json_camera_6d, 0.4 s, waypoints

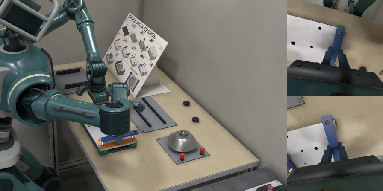R -98 164 1591, -6 86 51, 43 48 -76, 21. L -193 76 1744, -6 86 51, -44 -48 76, 21. Base. Camera 1002, 6 -86 -50
{"right": {"position": [-0.098, 0.164, 1.591], "rotation": [0.899, -0.178, 0.401, 0.435, 0.479, -0.762], "gripper": 0.021}, "left": {"position": [-0.193, 0.076, 1.744], "rotation": [-0.898, 0.178, -0.404, -0.437, -0.482, 0.759], "gripper": 0.021}, "base": [0.000, 0.000, 0.000]}

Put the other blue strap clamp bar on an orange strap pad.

{"right": {"position": [-0.098, 0.165, 1.593], "rotation": [0.898, -0.178, 0.401, 0.435, 0.479, -0.762], "gripper": 0.036}, "left": {"position": [-0.193, 0.078, 1.745], "rotation": [-0.898, 0.177, -0.404, -0.437, -0.482, 0.759], "gripper": 0.000}, "base": [0.000, 0.000, 0.000]}
